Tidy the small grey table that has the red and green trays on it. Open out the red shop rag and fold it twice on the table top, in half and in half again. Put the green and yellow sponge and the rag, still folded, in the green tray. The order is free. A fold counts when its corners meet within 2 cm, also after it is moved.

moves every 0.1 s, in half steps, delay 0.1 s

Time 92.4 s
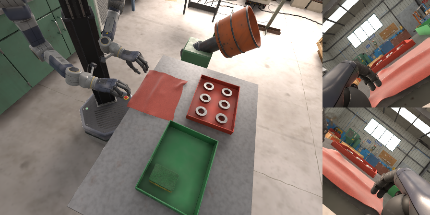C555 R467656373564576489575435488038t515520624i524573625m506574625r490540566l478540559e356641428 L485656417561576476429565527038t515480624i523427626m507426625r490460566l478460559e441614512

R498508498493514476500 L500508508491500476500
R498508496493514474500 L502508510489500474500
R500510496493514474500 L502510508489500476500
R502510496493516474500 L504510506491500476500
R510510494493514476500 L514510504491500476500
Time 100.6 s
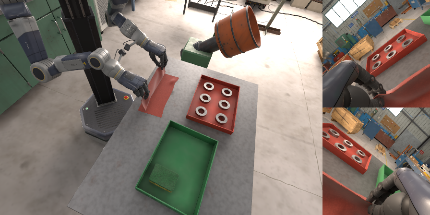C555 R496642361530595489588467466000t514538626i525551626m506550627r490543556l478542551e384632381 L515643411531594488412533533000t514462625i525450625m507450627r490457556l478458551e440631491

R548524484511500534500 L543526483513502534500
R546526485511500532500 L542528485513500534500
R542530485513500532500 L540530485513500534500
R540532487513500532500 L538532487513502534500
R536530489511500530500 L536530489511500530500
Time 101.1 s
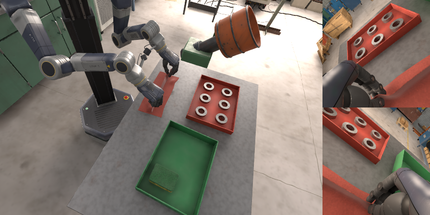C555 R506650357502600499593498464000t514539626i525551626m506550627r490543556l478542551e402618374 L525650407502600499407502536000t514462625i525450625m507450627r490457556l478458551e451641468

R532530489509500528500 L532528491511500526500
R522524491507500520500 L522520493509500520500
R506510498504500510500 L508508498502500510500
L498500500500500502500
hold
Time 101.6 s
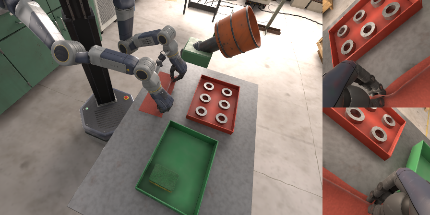C555 R512656355483598507592518465000t514539625i525551626m506550627r490543556l478542551e420601377 L530656405484598506408483536000t514462625i525450625m507450627r490457556l478458551e463642453

hold
hold
R498500500
Rt502511496i498496498m500495496r500499502l500499501 Lt502491497i498503499m499504497r500501502l500500501
Rt501501498i499505500m500504497r500496504l501498505 Lt501499499i499495500m499495498r500503503l500501503
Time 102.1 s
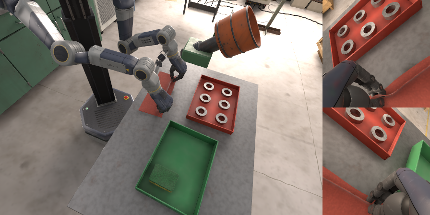C555 R512656355484598506592518465000t514539625i525551626m506550627r490543556l478542551e420602377 L530656405484599506408483536000t514462625i525450625m507450627r490457556l478458551e463642453

Rt501493499i500510500m500511499r500498508 Lt501506500i500489500m499489499r500502508l501503506
Rt500491500i499511500m500510499r500499505l501499507 Lt501508500i500487500m499489499r500501505l501502506
Rt500492500i499507499r500500503 Li500491500r500500503
Rt500497500i499502499r500500502 Lt500503500i499497500m500497500r500500502
Rr500500502 Lr500500502l500500502
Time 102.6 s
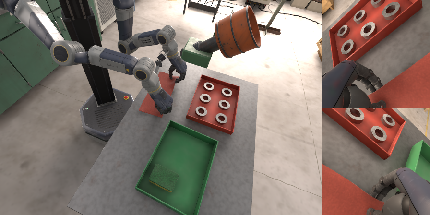C555 R512656355484598506592518465016t515531624i523563625m507562626r490540563l479539559e419602377 L530656405484599506408483536017t515469624i524437626m506438625r490460563l479461558e462642453

Rr500500502 Li500501500r500500502
Lr500500502
Rr500500501 Lr500500501
hold
R498498500 L498498500
R504490498 L504490498
R508478498 L508478496
R504472500498500494500 L504472498498504496500
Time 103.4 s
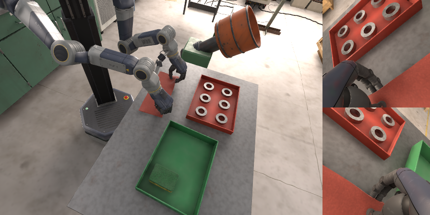C555 R513655355484598506592517465017t515531624i523563625m507563626r490540566l479539559e420601377 L531655405484599506408483536017t515469624i524438625m506437625r490460566l478461560e463642452

R494472504496500490500 L494474498496508492500
R482484511493500482500 L480484499492512484500
R474496515491500476500 L470494499487516478500
R473502519489502474500 L468500501487520476500
R475502519489500472500 L470502501487520476500
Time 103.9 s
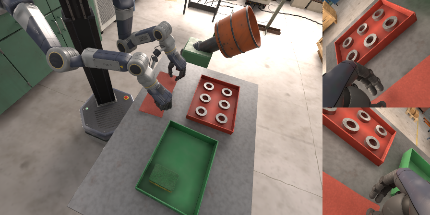C555 R512650356496600502593504464016t515531624i523563625m507563626r490540566l479539559e412610374 L529651404495600501410495544017t515469624i524438625m506437625r490460566l478461560e459642457

R475504519489500472500 L470504499487520476500
R477504517491500474500 L470504499487518478500
R484502512495500484500 L480500501492512486500
R492500504498500494500
hold
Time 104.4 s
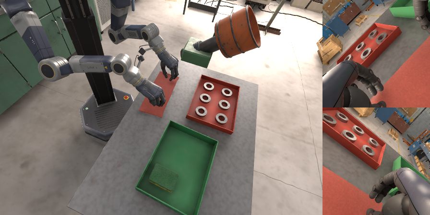C555 R507651360520598493591479464016t515531624i523563625m507563626r490540566l479539559e396624378 L522651403514598490421518558017t515469624i524438625m506437625r490460566l478461560e445638475

hold
R500512500 L500514500
R500526500 L500528502
R500530502 L498530502
R498526502 L498524500
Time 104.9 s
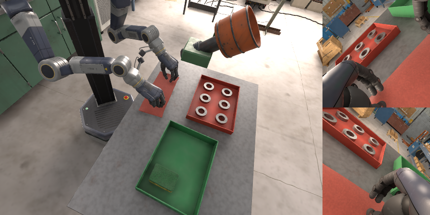C555 R507654360519598493591479464016t515531624i523563625m507563626r490540566l479539559e396625378 L523655403514599490420517558017t515469624i524438625m506437625r490460566l478461560e444638476

R498514500 L498516500
R498504500
hold
hold
hold
R480500503500494500500 L511504484500514500500
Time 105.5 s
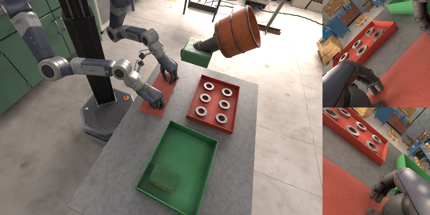C555 R507658360520598493591479465016t515532624i523563625m507563626r490540566l479539559e396625379 L523658403514598490420517558015t515468624i524438625m506437625r490460566l478461560e444638477

R462500503500488500500t500499501 L523504465500530500500t500502501
R458502505500486500500t500498501e458516495 L527504457500534500500
R460502507500486500500 L525504455500534500500
R460502511500486500500 L521504453500536500500
R464502515500484500500t500497500 L518504451500536500500t501503501
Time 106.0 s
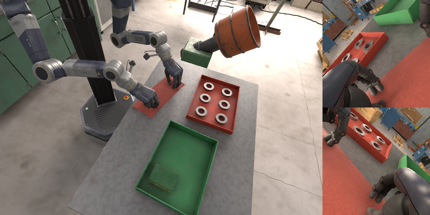C555 R499658361520598494594479474015t515533624i523563625m507563626r490540566l479539559e388629378 L528658394511598487436517575015t515468624i524438625m506437625r490460566l478461560e451641466

R469502519500484502500t500496500 L514504450500534500500
R473502521500486502500 L512504448500534500500
R477500523500486500500 L508504446498536500500
R481500527502486500500t500496501 L506506444498536500500
R485502528502486500500 L502506446500534500500
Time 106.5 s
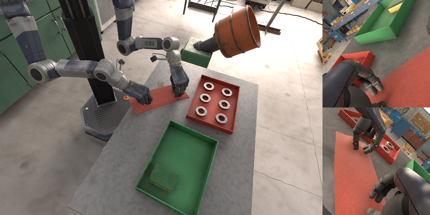C555 R491658367521598497597479488016t515531624i523563625m507563626r490540566l479539559e380633381 L532658379506598483467517593016t515469625i524438625m506437625r490460566l478461560e465642449

R491502532500486500500 L498506448500534500500
R499502536500486502500t500498501 L498506450500536500500
R509502538500486502500 L500506452500536500500
R517502539500484500500 L501506454498536500500
R519502537500486500500 L501504458498534500500
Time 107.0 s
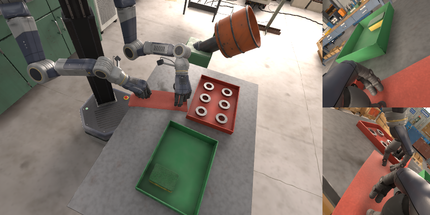C555 R490657375521598500598479500017t514530625i523563625m507563626r490540566l479539559e380633381 L532658366501599483495517598016t515469625i524438625m506437625r490460566l478461560e474639439

R513502524500492500500t501499500 L499504476500520500500t500501500
L498504492500508500500
hold
Rt502499500
hold
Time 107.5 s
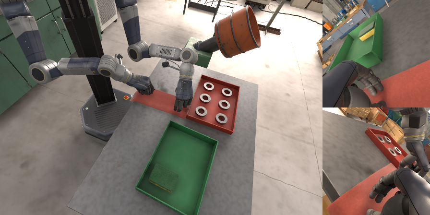C555 R493657380521598501598479507017t514531624i523563625m507563626r490540566l479539559e382632380 L533658360498599483511517598016t516469624i524438625m506437625r490460566l478461560e480636434

R500502500
Rt501499501 Lt499501500
hold
L498504500
hold
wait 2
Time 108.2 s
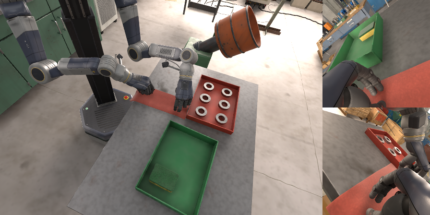C555 R493657380521598501598479507016t515531625i523563625m507563626r490540566l479539559e382632380 L533658360498599483511517598016t515468624i524438625m506437625r490460566l478461560e480636434

Re502506510 Lt499502501
Rt500499500e507512528
Re509514538
Re509514540
Re511512540
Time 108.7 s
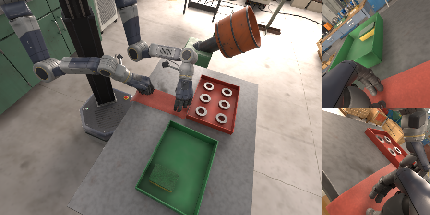C555 R493657380521598502598479506016t515531625i523563625m507563626r490540566l479539559e383634385 L533658360498599483511517598016t515468624i524438625m506437625r490460566l478461560e480636434

Rt500499500e511510538
Re511508536
Re513508534
Re513506534
Re513504534 Lt499503500
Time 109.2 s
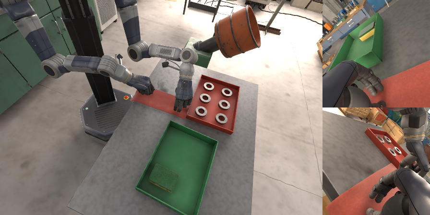C555 R493658380521598502598479506016t515531624i523563625m507563626r490540566l479539559e386636395 L533658360498598483511517598016t515468624i524438625m506437625r490460566l478461560e480636434

Re513502532
Re513502532
Rt499497500i500501500m500501499e513500532
R498492502t499488500i500510501m500509500
R496480502t499476500i500518501m500518500
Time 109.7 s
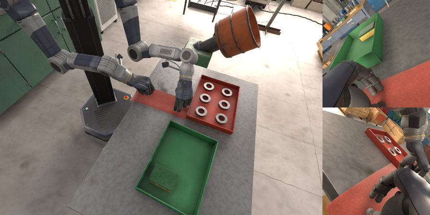C555 R493657380521598502598479506018t515531624i523563625m507563625r490540566l479539559e390637404 L533658360498599483511517598016t515469624i524438625m506437625r490460566l478461560e480636434

R488470500500506494500t500476499i500518500m500518500 Lt499503501
R472468501500512486500t501489500
R460472503499516480500t500499500
R454478505499518476500
R456488507499516472500t500502500
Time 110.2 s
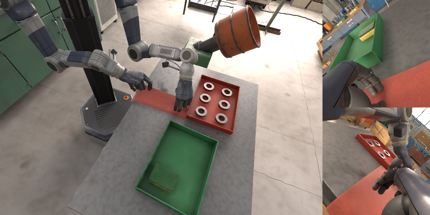C555 R487650381532595499595468497059t515509624i523583625m507583625r490540566l479539559e383640407 L533658360498598483511517598016t515469624i524438625m506437625r490460566l478461560e480636434

R460498509497516470500 Lt499503501
R462506511495514470500
R464510511495514470500
R466512511495514470500
R468512513495514470500
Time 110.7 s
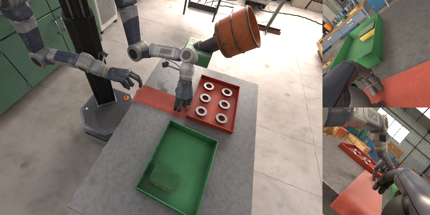C555 R477650383556582489581443486058t515510624i523583625m507583625r490540566l479539559e360642416 L533658360498598483511517598016t515469624i524438625m506437625r490460566l478461560e480636434

R472514513493512470500
R476516511493512470500
R478518507493512470500
R482520505491512470500e467492463
R486522502491512468500
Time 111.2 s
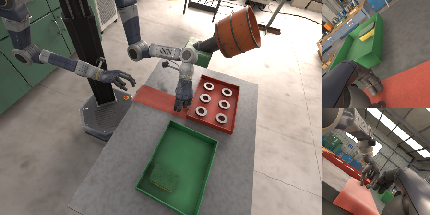C555 R471654385574563477560422482058t515510624i523583625m507583625r490540566l479539559e342639417 L533658360498598483511517598016t515468624i524438625m506437625r490460566l478461560e480636434

R488524502489510468500
R496530502489508468500
R506536498489506468500
R506528500491502476500
R502510502
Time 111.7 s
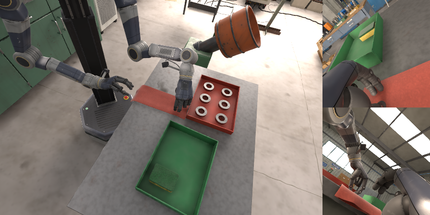C555 R471662384587536466534407487058t515510624i523583625m507583625r490540566l479539559e345640412 L533658360498598483511517598016t515469625i524438625m506437625r490460566l478461560e480636434

R500500502
Lt500503500
Rt500501500i500499500m500499500
R506504498498500496500t500505500i500495500m500495500
R518508493496500492500 Lt500503501
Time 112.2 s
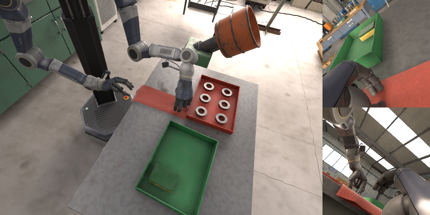C555 R471662384588534466531406488057t515511624i523583625m507583625r490540566l479539559e347640412 L533658360498599483511517598016t515469624i524438625m506437625r490460566l478461560e480636434

R526510491496500488500t500505500i500495500m500495500
R528512489496500488500t500504500i500496500m500496500
R528510491498500490500t500504500i500498500
R528504491t501518497i499491499m499492498r500500498l500500498
R522496491t500506499i500497499m500497499r499500500l500499500
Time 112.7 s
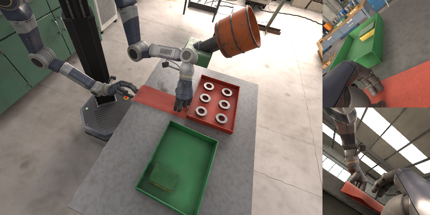C555 R478665382591524465522403491042t515518624i523576625m507575625r490540566l479539559e360642416 L533658360498598483511517598016t515469624i524438625m506437625r490460566l478461560e480636434

R516490494t500497500i501501500m500501500r500500501l500500501
R508486496i501504501
R502482500t500494501m500503501 Lt499503501
R498482502
R496482502
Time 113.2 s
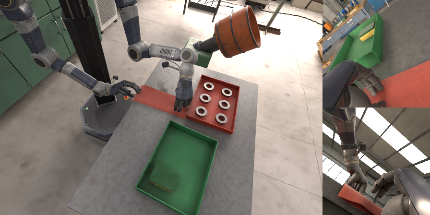C555 R482661380590524465522403491042t515519624i524575626m506575625r490540566l479539560e363642416 L533658360498598483511517598016t515469624i524438625m506437625r490460566l478461560e480636434

R494484502
R494484504
R496484502
R500488500
R502494500
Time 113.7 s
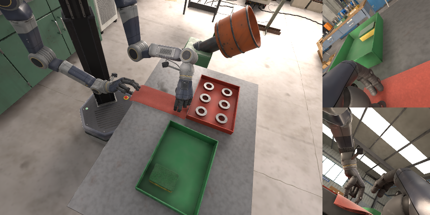C555 R481657381590524465522403491042t515518624i524575626m506576625r490540566l479539560e359642416 L533658360498598483511517598016t515469625i524438625m506437625r490460566l478461560e480636434

hold
hold
Rt500502500i500499500m500499500
R498500500500500502500t500506500i500494500m500495500
R498502502500500504500
R498504502502500506500t500504500i500494500m500495500 Lt499503500
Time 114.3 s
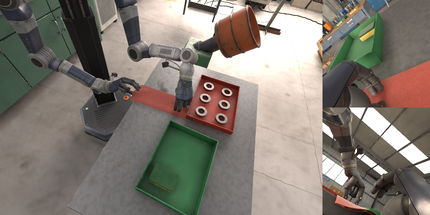C555 R481657381590525465523403491035t515522624i524572626m506573625r490540566l479539560e359642416 L533658360498598483511517598016t515469625i524438625m506437625r490460566l478461560e480636434

R498504502502500506500t500504500i500494500m500495500
R496504500502500506500i500494500m500495500
R496504502502500506500t500504500i500494500m500495500
R498504502502500506500t500504500i500494500m500495500
R498504502502500506500t500504500i500494500m500495500
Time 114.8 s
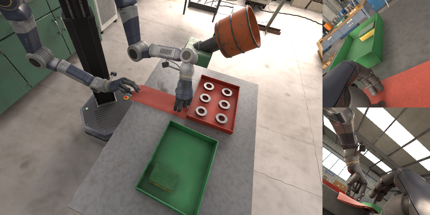C555 R481658381589531465529405489022t515527624i524563626m506565625r490540566l479539560e357642415 L533658360498598483511517598016t515469624i524438625m506437625r490460566l478461560e480636434

R498502502502500506500t500504500i500494500m500495500
R498504502502500506500t500504500i500494500m500495500
R498504500502500504500t500504500i500494500m500495500
R498502500502500504500t500505500i500493499m500495500 Lt500503501
Rt500505500i500493499m500495500
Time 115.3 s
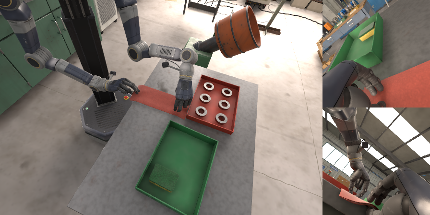C555 R480660381587536466534407487007t516533624i524553626m506557625r490540566l479539560e356642415 L533658360498598483511517598016t515469624i524438625m506437625r490460566l478461560e480636434

Rt499505500i499495499m500495500
Rt499505500i499496499m500494500
Rt500507500m500494500
Rt500505499i499497499m500497499
Rt500511497i498494498m499494497r500500499l500500499
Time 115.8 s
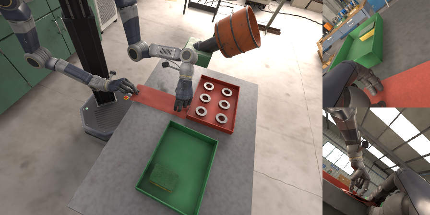C555 R480660381587537466535407486001t515535626i525550626m507552627r490540566l479539560e355642415 L533658360498598483511517598016t515469624i524438625m506437625r490460566l478461560e480636434

Rt501516495i497492497m499492496r500500497l501500497
R498500502t501518494i497491496m499491495
Rr500500497l501501497
Rr500500497
Ri497491497r500500497l500500498
Rr500500497l500500498
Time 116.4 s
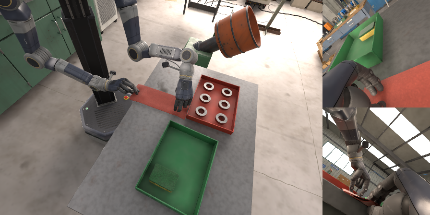C555 R480660381587537466535407486000t516536626i525550626m507552627r490540562l479540556e355642415 L533658360498598483511517598016t515469624i524438625m506437625r490460566l478461560e480636434

Rr500500497l500500498
Rl500501498
Rr500501498l500501498
Rr500501498l500501498
hold
Rr499501499l500501499 Lt499503501
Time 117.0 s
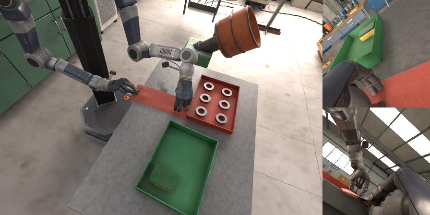C555 R480660381587537466535407486000t516536626i526550626m507552627r490541557l478541552e355642415 L533658360498598483511517598016t515469624i524438625m506437625r490460566l478461560e480636434

Re502500510
Rr499501499
Rm498491496r500502499
R500500502
Re502500510
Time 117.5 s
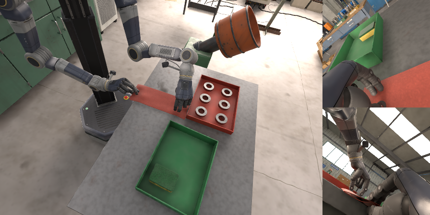C555 R480660381586537466535407486000t516536626i526550626m507552627r490543556l478542551e355642416 L533658360498598483511517598016t515469625i524438625m506437625r490460566l478461560e480636434

hold
hold
hold
Re504500510
hold
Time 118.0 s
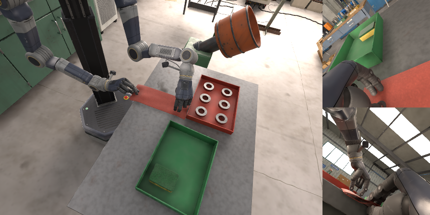C555 R480660381587537467535407486000t515536626i525549625m506552627r490543556l478542551e356642417 L533658360498598483511517598016t515469625i524438625m506437625r490460566l478461560e480636434

hold
Re502500510
hold
hold
Re504498512 Lt500504500
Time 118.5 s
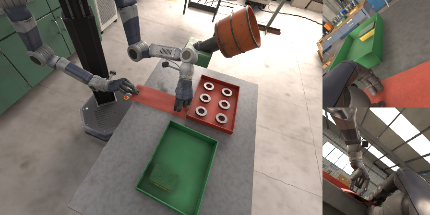C555 R480660381586537466535407486000t515536626i525549625m506552627r490543556l478542551e356642420 L533658360498598483511517598016t515469625i524438625m506437625r490460566l478461560e480636434

hold
Re506500514
hold
Re506498516
R500498500500500502500 L498494502t500497499i500503499m500502499l500500499
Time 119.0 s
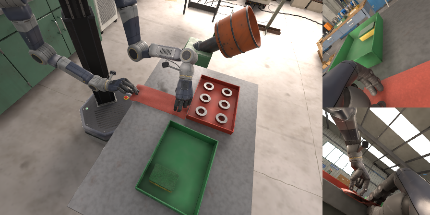C555 R480660381587537466535407486000t515536626i525549625m506552627r490543556l478542551e357642422 L533658360498598483511517598016t515469624i524438625m506437625r490460566l478461560e480636434

R500494498500500504500 L498480504t501491498i499506498m500505498r500500497l501500497
R500486502502500506500 L502466510498494500500t501486496i499507498m500507498
R498478502504500508500 L505460518498488500500t500503501i500497501m500498501r500500499l501500500
R498472502504500510500 L507458530500482500500r500500502l500500502
R500466500504500512500 L511456540502476500500
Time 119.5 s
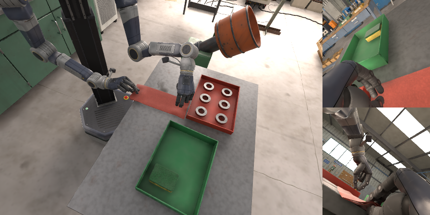C555 R480657381584543467540410484000t515535626i525549625m506552627r490543556l478542551e357641427 L534651363499598482504518598007t516463623i523441625m506441624r490460564l479461558e480636434

R500464498504500514500 L517464543502472500500
R502466496504500512500 L521476545500468500500r500500501
R504466498504500510500 L519482547500468500500
R504466498504500510500 L519484547502468500500
R504468500504500510500 L521486547502468500500
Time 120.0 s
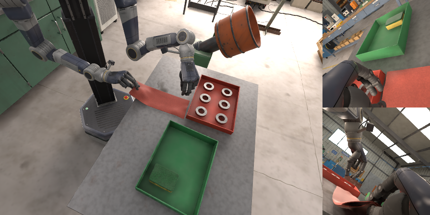C555 R481648380579554469550416480000t515535626i525549625m506552627r490543556l478542551e356640428 L539643375504599483477517596016t515469624i524438625m506438625r490460566l479461559e477638437

R504468500504500510500 L521486547502468500500
R504468498504500512500 L519486547502468500500
R506468498504500512500 L517488545502468500500
R508468498504500512500e513506460 L517490545502466500500
R510468496504500514500 L519492545502466500500
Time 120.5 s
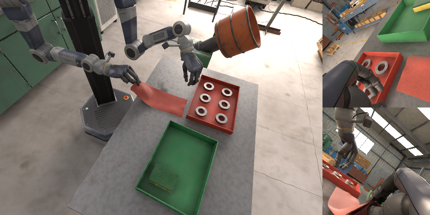C555 R483640380571565472560424476000t515535626i525549625m506552627r490543556l478542551e358642421 L546640389508599487445515582016t515469624i524438625m506438625r490460566l479461559e473639441

R510466498504500514500 L519492543500468500500
R510468496506500514500 L517492543500468500500
R510468496506500514500 L517492545502468500500
R510468498504500514500 L517492545502468502500
R506478500504500510500 L511492532502478500500
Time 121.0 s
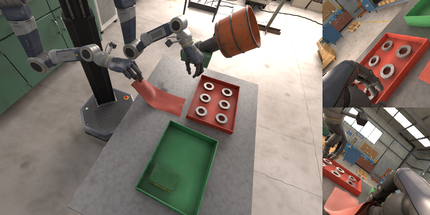C555 R486632379563574476569433473000t515535626i525549625m506552627r490543556l478542551e363642406 L552638400511599490425515564016t515469624i524438625m506438625r490460566l479461559e472640443

R502490500502500504500 L504496512500490500500
L498498502500498500500
hold
hold
hold
hold
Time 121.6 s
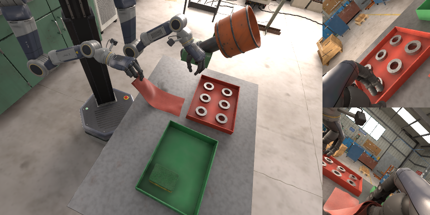C555 R487630378560576477571436472000t515535626i525549625m506552627r490543556l478542551e366641400 L553638403511599492420514558016t515469624i524438625m506438625r490460566l479461559e472640443

R496498502 L496498500
hold
hold
R496500500
hold
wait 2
